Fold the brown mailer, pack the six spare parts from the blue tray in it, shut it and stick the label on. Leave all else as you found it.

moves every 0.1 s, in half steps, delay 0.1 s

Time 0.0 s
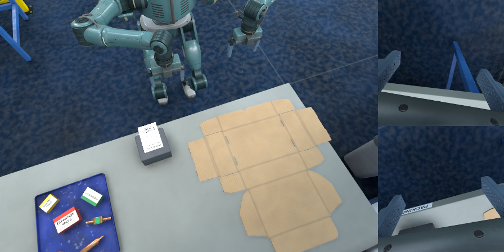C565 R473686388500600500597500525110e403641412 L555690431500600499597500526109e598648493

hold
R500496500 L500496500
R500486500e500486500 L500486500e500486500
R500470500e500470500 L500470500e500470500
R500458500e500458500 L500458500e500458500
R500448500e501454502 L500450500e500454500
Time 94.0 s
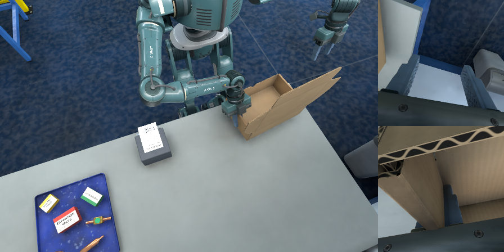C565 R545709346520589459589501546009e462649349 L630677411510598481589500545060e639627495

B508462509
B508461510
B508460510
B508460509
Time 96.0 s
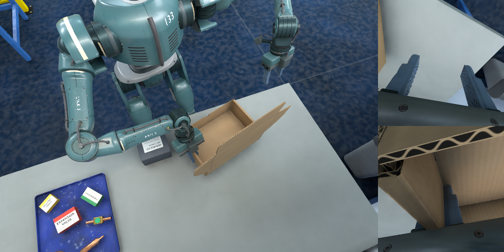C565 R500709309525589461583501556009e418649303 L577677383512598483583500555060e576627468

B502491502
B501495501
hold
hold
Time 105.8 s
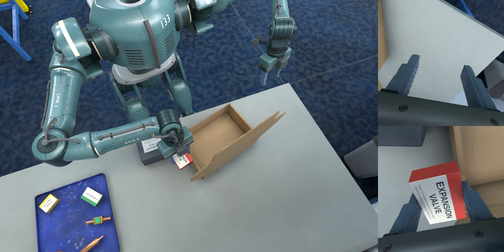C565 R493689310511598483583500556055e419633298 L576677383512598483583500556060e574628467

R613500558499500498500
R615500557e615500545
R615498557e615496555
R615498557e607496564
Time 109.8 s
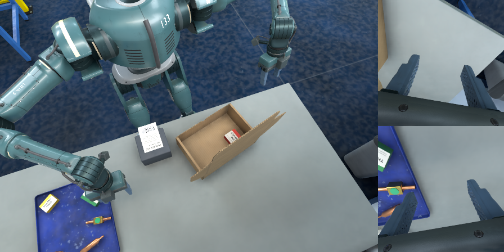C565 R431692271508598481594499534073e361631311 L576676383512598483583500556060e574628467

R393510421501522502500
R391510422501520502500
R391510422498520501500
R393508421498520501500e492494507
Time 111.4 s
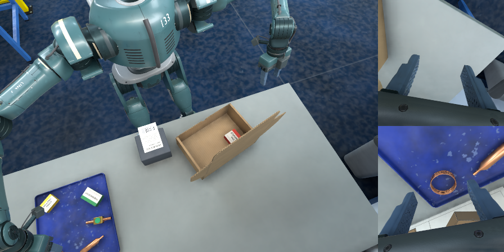C565 R380700231500598479600500501073e359634313 L576676383512598483583500556060e574627467

R504574454
R502572466
R500558481
R499532492
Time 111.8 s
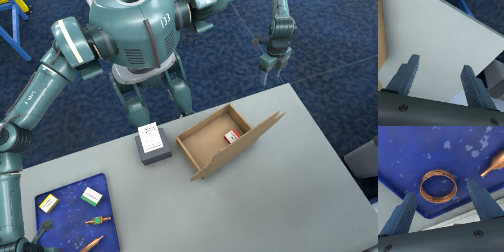C565 R381713224500598480600500501073e369640307 L576677383512598483583500556060e574627467

R499510498
hold
R500500500500500500473
R500500500
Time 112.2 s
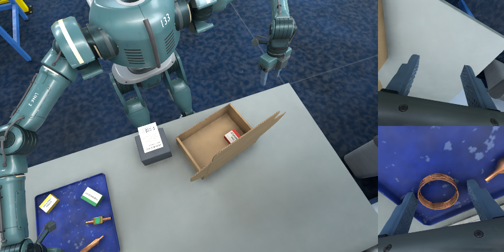C565 R381716223500598479600500501072e372642306 L576677383512598483583500556060e574627467

hold
hold
hold
hold
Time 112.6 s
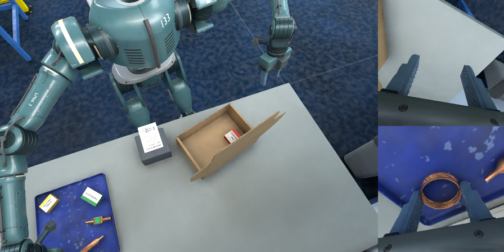C565 R381716223500598479600500501054e372642306 L576677383512598483583500556060e574627467

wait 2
R500468500e488478502
R505436503e475462508
R529420524500496500500
R556428549500490500500
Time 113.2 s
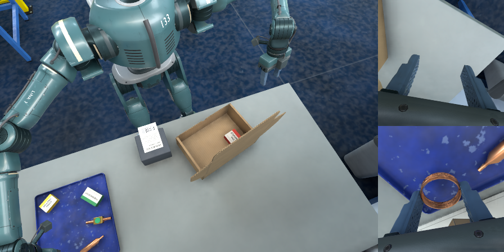C565 R383705225500598479600500502054e367636308 L576676383512598483583500556060e574627467

R579450569502484499500
R593472579502482499500
R601486585502480499500
R602488587502480499500
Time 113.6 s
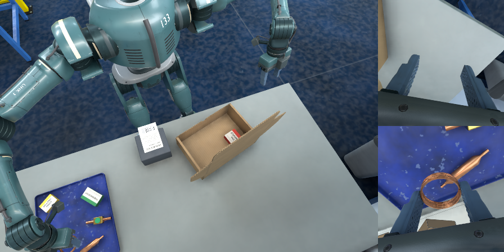C565 R401698241502598479599501514054e359633313 L576677383512598483583500556060e574627467

R602488587501480497500e496490501
R602488587501482497500
R601486585500482500500
R601486585500480500500
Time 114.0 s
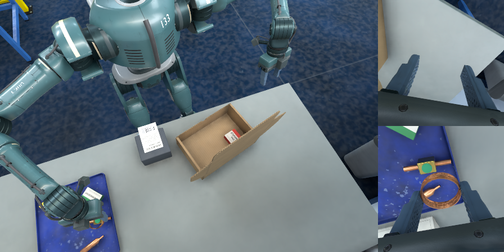C565 R420695256505598479597500525054e358631313 L576677383512598483583500556060e574627467

R601488585502480499500
R601488585502480499500
R601486585502480499500e551498469
R599486586502480499500e558492466
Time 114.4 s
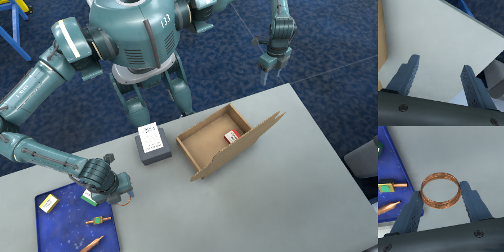C565 R443692276508598481591500541054e367632307 L576676383512598483583500556060e574627467

R599486586500482500500 Le500500500
R599488586500482500500
R601488585500482500500
R599492586502484499500
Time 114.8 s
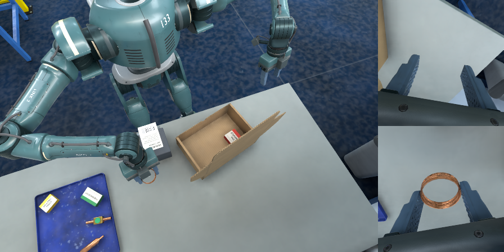C565 R465690294510598482585501552054e384631300 L576676383512598483583500556060e574627467

R599492584
R599496584
R599500586
R599500586
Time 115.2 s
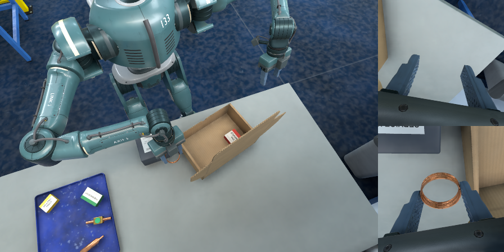C565 R486689312511598483583500555054e409632297 L576677383512598483583500556060e574627467

R599500586e626500518
R599500586
R599498586
R599500586
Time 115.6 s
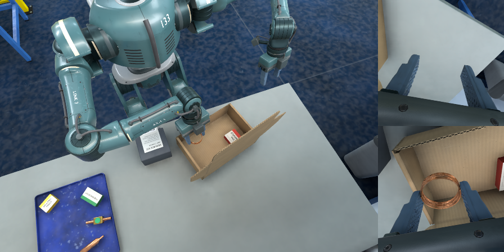C565 R507689330511598483583500555054e435633303 L576676383512598483583500556060e574627467

R599500586
R596506582e601502566
R585534569e587514568
R569568551e566532563
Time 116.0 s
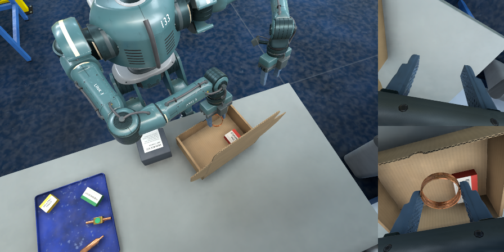C565 R527691346511598483583500555054e457635317 L576676383512598483583500556060e574627467

R543596524
R519606500
R505592490
R501568491499498498511
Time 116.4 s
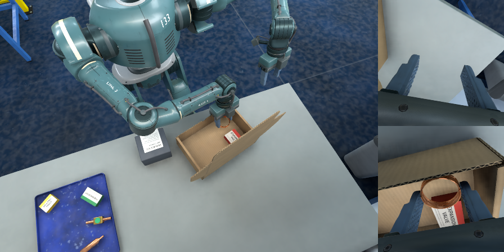C565 R533711349511598483583500555054e461645324 L576677383512598483583500556060e574627467

R501536496
R499514498
hold
hold
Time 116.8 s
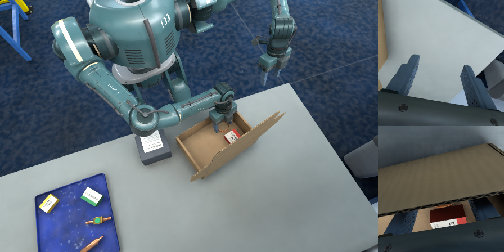C565 R533716349512598483583500556065e461648324 L576676383512598483583500556060e574627467

hold
R496466506
R492430509e499460485
R487398511e498440480
R474386504
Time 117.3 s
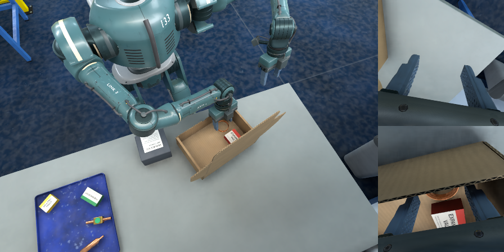C565 R532707350512598483583500556065e461641322 L576677383512598483583500556060e574627467

R448404475
R420438442
R404472418
R400490411
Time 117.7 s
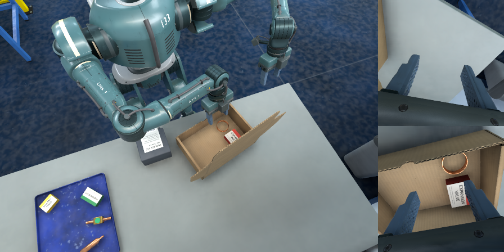C565 R519689343513598483583499556065e447634309 L576677383512598483583500556060e574627467

R398500407e382490441
R398502407
R398502407
R396502407
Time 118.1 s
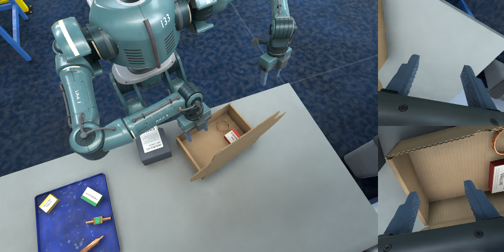C565 R498688324513598483583499556065e421632299 L576676383512598482583500556060e574627468

R398502407
R399502409501500502486e374492499
R398504411501494502500e377490510
R395504414501484502500e375494522
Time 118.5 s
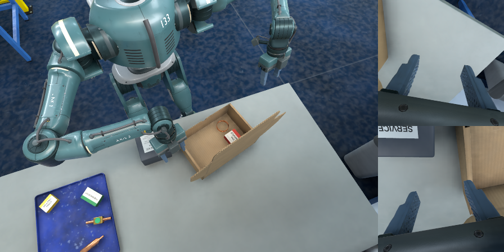C565 R477689305512598483583499556061e393631298 L576677383512598483583500556060e574627467

R392508419500468500500e376498534
R389510422500454500500e378494544
R387514425498446501500
R389512424498444501500
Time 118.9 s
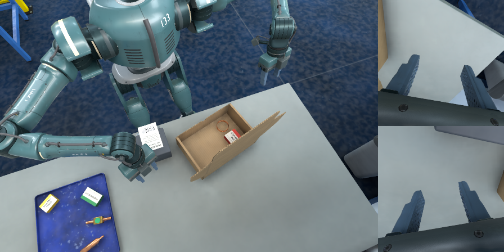C565 R456690290515598486569499572051e374631304 L576677383512598483583500556060e574627467

R387512425500444500500
R387512423500444500500
R387514425498444501500
R387514425498444501500
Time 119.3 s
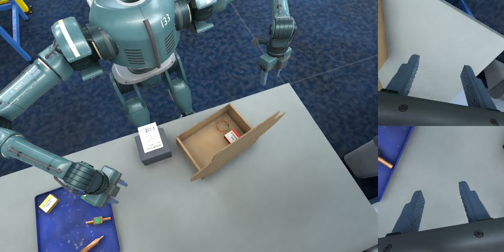C565 R429693272520598494531499595051e355631316 L576676383512598483583500556060e574627467

R391514428498446501500
R396512431498448501500
R412510442498456501500e504496494
R433508456500466500500
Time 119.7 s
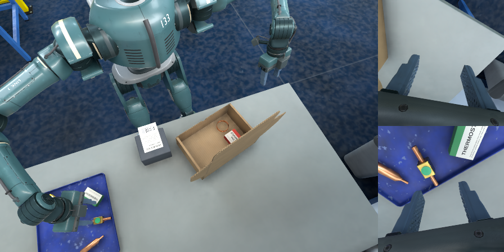C565 R407696257521598502494500600051e353631317 L576676383512598483583500556060e574627467

R465502476
R489502493499494503500
R500500500
hold
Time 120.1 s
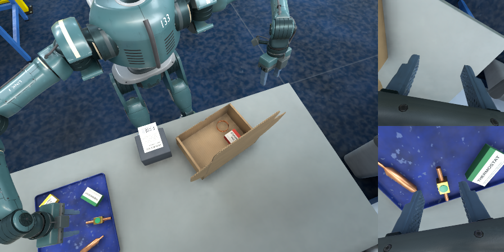C565 R400696253521598504482500598051e354631316 L576676383512598483583500556060e574627467

R502504499500500500500
R518520503
R535542503
R546562504500502500500
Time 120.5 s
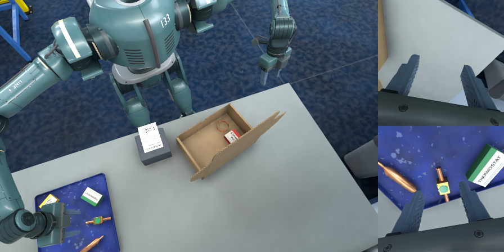C565 R403699254521598504482500598051e356632315 L576676383512598483583500556060e574627467

R546574504
R533570504
R518556503
R507532502
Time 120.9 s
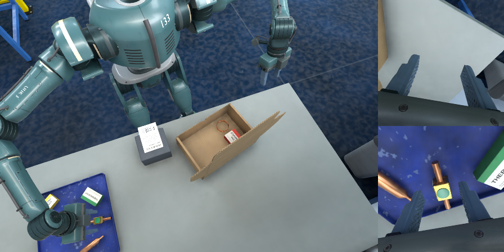C565 R410713254520598504483500599051e361637312 L576677383512598483583500556060e574627467

hold
hold
R500498500500500500464
hold
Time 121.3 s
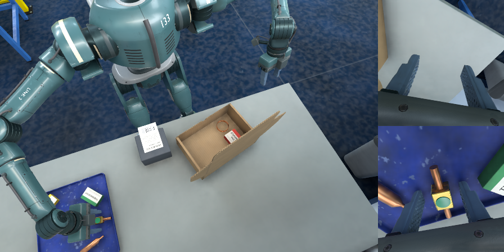C565 R411716254521598504483500599051e361638312 L576677383512598483583500556060e574627467

R500500500
hold
hold
hold
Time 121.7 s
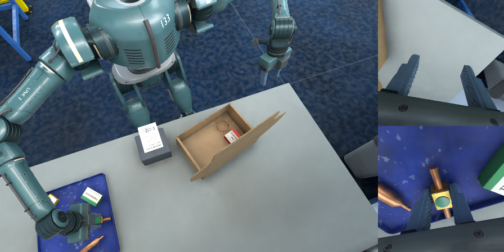C565 R411716254521598504483500599024e361638312 L576677383512598483583500556060e574627467

hold
hold
R500468500
R505436503500502500500
R527418519500516500500
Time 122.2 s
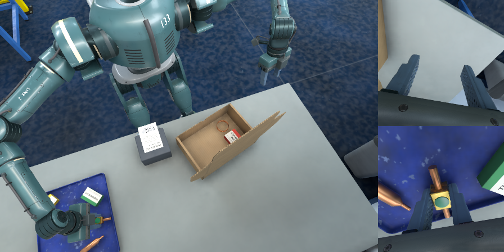C565 R411712254521598504483500599024e360636313 L576677382512598483583500556060e574627467

R553424540500530500500
R580444558500544500500e489474506
R595464572500552500500e503486497
R601476579502558499500e513494489
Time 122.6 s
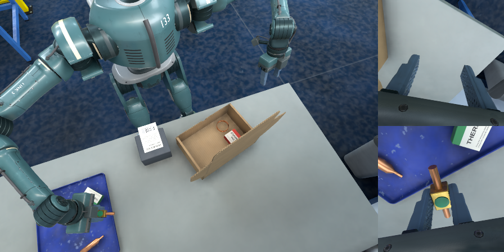C565 R424698264520598498508500600024e358632314 L576676383512598483583500556060e574627467

R601480579502558499500e531496478
R603478578502558499500
R603478578500558500500
R603478578500560500500
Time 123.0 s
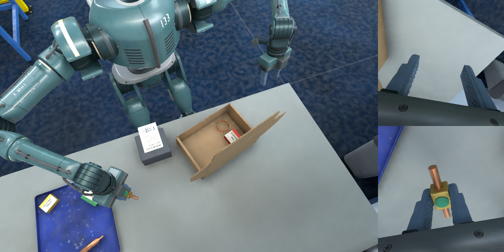C565 R445694280518598490547500588024e367631308 L576677383512598483583500556060e574627467

R602478576502560499500
R604480576501554497500e609494459
R604484576499546498500e621494465
R606490573500528500500e624500475
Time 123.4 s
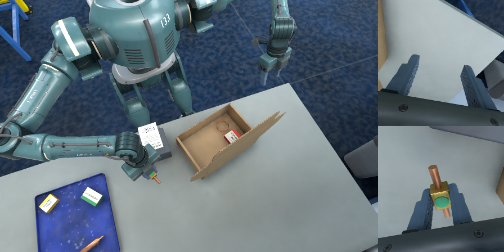C565 R467690296513598484578500563024e389631299 L576677383512598483583500556060e574627467

R607494571e628500486
R609498570
R609500570
R609498570
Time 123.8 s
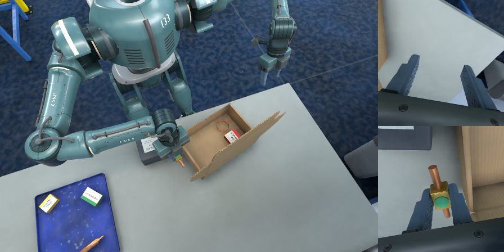C565 R490689311511598483583500556024e416631298 L576677383512598483583500556060e574627467

R609500570
R609500570e620502541
R608506568e613502550
R594536556e594516550 Le500502500
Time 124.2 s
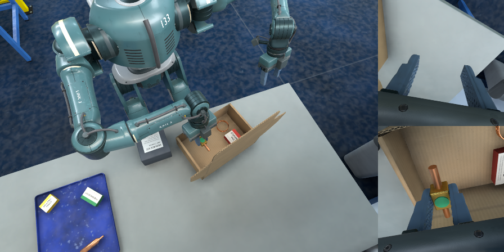C565 R513689325511598483583500556024e441632306 L576676383512598483583500556060e574626467

R574572539
R543598516
R518604498
R503592491
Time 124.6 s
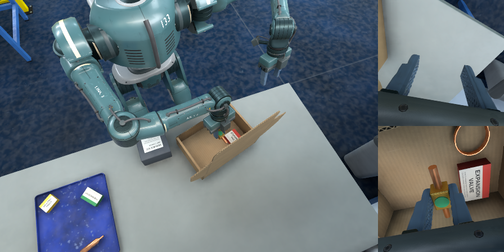C565 R526704332511598483583500556024e452642314 L576677383512598483583500556060e574627467

R499568492499500498510
R501536496
hold
hold
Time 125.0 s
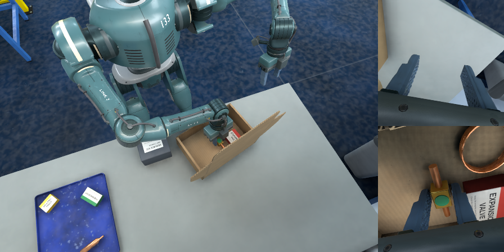C565 R527716331512598483583500556034e452647315 L576676383512598483583500556060e574627467

R497500499
hold
hold
hold
R497468503e500478494
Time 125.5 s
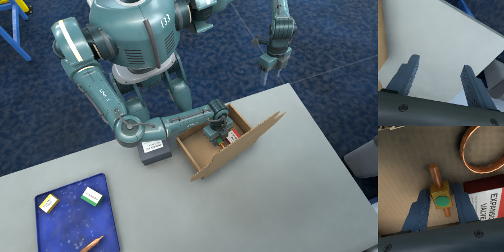C565 R527716331512598483583500556034e451647315 L576677383512598483583500556060e574627467

R492432509e498456486
R487400513
R475390508
R446404484
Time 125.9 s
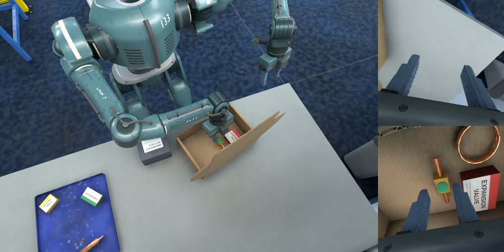C565 R525701333512598483583500556034e449637311 L576677383512598483583500556060e574627467

R417434458
R397468436e394476446
R392488428e382484452
R389500424e379494464
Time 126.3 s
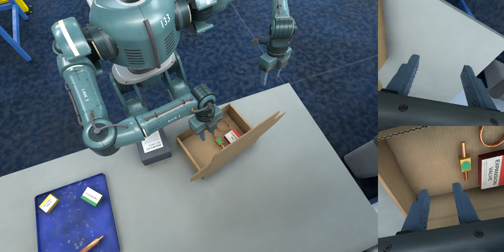C565 R507689324513598483583499556034e429631301 L576676383512598482583500556060e574627467

R387504425e374496474
R387504423
R389500424501500502538
R387502429501498502500
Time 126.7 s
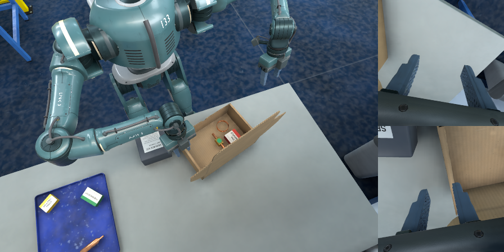C565 R484689308513598483583499556034e402631297 L576677383512598483583500556060e574628467

R384506439501496502500
R376508450500488500500e366492535
R374510461500480500500
R372512468500478500500
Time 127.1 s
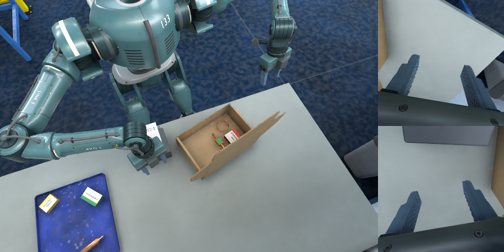C565 R459690296513598484579499561070e373630304 L576676383512598483583500556060e574627467

R371514470501478502500
R371514470501478502500
R373514470499478503500
R373514470498476501500
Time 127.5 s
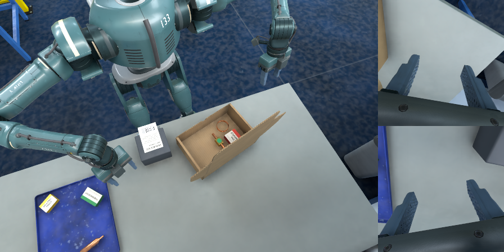C565 R435692290515598486570499572072e354630317 L576677383512598483583500556060e574627467

R373512470500476500500
R373512470500478500500
R379512472501478502500
R400510476501482502500
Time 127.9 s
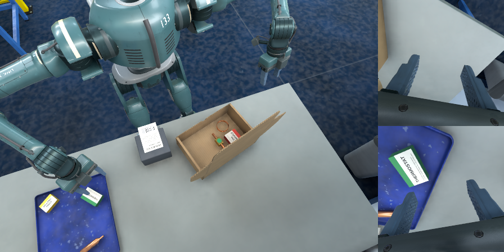C565 R405695284518598489555499583072e337628338 L576676383512598483583500556060e574627467

R427508482500486500500
R461504490
hold
R498500501
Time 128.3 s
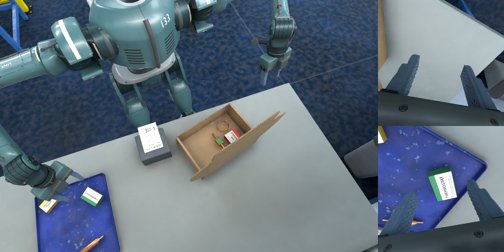C565 R392697281519598490548499588072e335627342 L576676383512598483583500556060e574627467

hold
R502504499
R516520491500498500500
R532540481500496500500
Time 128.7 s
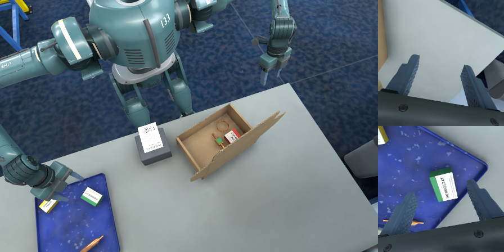C565 R393698280519598490548500588072e336627341 L576676383512598483583500556060e574627467

R543562476
R541574476500498500500
R529570484
R517556493498498501500
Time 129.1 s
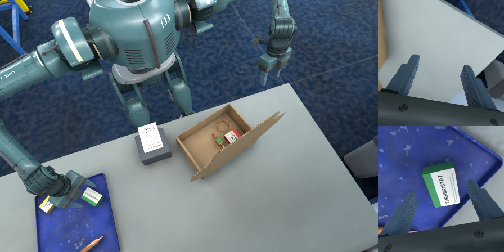C565 R401712275519598491546499589072e342631330 L576677383512598483583500556060e574627467

R507532496
hold
hold
R498498501500500500464
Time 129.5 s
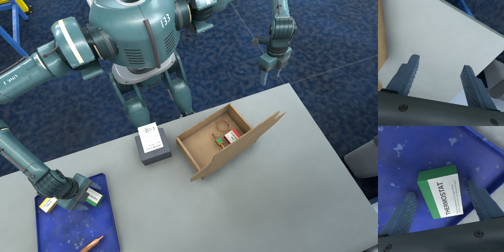C565 R401716275519598490545500589072e343632329 L576677383512598483583500556060e574627467

hold
R500500500
hold
hold
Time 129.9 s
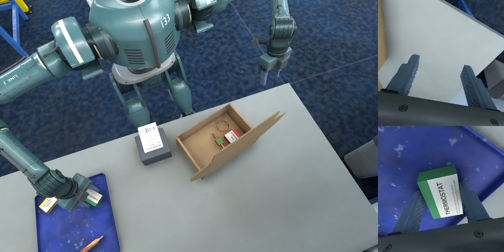C565 R401716275519598490545500589045e343632329 L576677383512598483583500556060e574627467

hold
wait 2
R500466500
R507434502500502500500
R538418513500508500500
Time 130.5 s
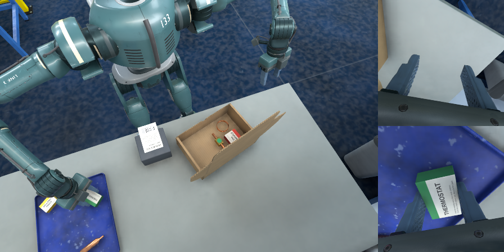C565 R401714275519598490545500589044e343631329 L576677383512598483583500556060e574627467

R571426525500516500500
R602444534500522500500e528498462
R616466540502524499500e546500441
R623476542502526499500e565498428
